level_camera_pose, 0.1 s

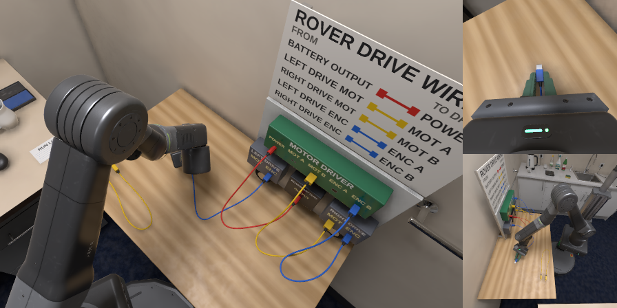R -111 820 519, -24 77 59, 93 0 37, 15. Camera 843, 5 84 53, 100 -6 0
R472705380476577559593500537015

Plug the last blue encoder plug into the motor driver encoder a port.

R473698376476577560593500537000
